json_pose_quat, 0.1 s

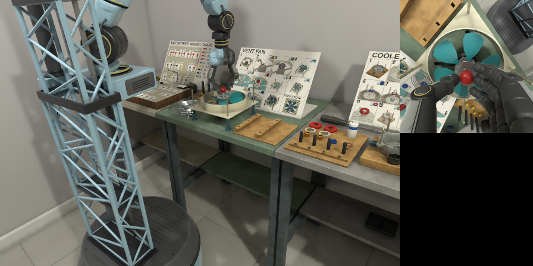R 451 -246 952, 3 4 -100, -65 76 1, 27, tips 0 -26 176, 30 21 178, 0 24 179, -30 19 178. Camera -541 -923 1322, 68 58 -45, 61 -79 -8
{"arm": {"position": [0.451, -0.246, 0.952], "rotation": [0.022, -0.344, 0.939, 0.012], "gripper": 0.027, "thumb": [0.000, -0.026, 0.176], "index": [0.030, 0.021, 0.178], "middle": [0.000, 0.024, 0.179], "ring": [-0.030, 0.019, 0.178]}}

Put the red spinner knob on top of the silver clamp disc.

{"arm": {"position": [0.452, -0.246, 0.949], "rotation": [0.020, -0.347, 0.938, 0.002], "gripper": 0.011, "thumb": [0.000, -0.021, 0.175], "index": [0.030, 0.022, 0.178], "middle": [0.000, 0.018, 0.177], "ring": [-0.030, 0.020, 0.178]}}
